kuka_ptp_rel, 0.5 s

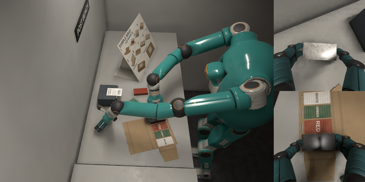R joints 77 6 -63 58 -93 72 -145, 430 181 25, -20 43 -88, 91 40 -1, 86, tips 0 -54 145, 12 49 146, -12 49 147. L joints 76 29 -49 21 -105 54 -108, 729 265 22, 45 -16 -88, -33 -95 0, 92, tips 0 55 147, 12 -53 147, -12 -55 147. Torso joints 485. Base. Camera 421 989 1141, 11 -66 -74, -99 -17 1

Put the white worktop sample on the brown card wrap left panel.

R: PTP_REL {A1 0.05, A2 0.02, A3 0.01, A4 0.03, A5 -0.01, A6 0.01, A7 0.03}
R: GRIP(71.3)
R: SET_thumb({thumb_x 0.0, thumb_y -2.9, thumb_z -0.5})
R: SET_middle({middle_x 0.0, middle_y 1.4, middle_z -0.5})
L: PTP_REL {A1 0.00, A2 0.09, A3 -0.01, A4 0.19, A5 -0.03, A6 0.03, A7 0.11}
L: GRIP(70.2)
L: SET_thumb({thumb_x 0.0, thumb_y -14.7, thumb_z -1.3})
L: SET_index({index_x 0.0, index_y 13.5, index_z -1.5})
L: SET_middle({middle_x 0.0, middle_y 12.0, middle_z -0.5})
